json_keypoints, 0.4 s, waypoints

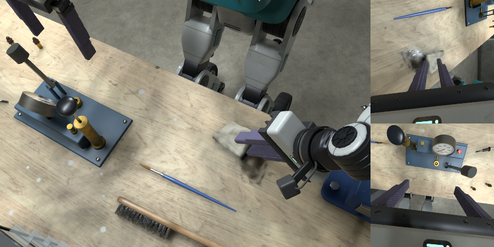R 507 -119 1070, 0 0 -100, 0 -100 0, 128. L 479 275 918, -8 -64 -76, -10 -76 65, 27. Camera 741 382 1580, -33 -33 -89, -51 85 -13
{"right": {"points": [507.5, -119.0, 1190.0, 507.4, -45.0, 1070.0, 507.4, -193.0, 1069.9]}, "left": {"points": [488.0, 352.1, 1009.2, 476.4, 257.1, 933.0, 481.0, 293.0, 902.3]}}

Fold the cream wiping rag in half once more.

{"right": {"points": [507.5, -119.1, 1190.0, 507.4, -45.0, 1070.0, 507.4, -193.0, 1069.9]}, "left": {"points": [487.6, 346.5, 1047.3, 477.8, 267.9, 954.0, 482.9, 309.0, 930.9]}}
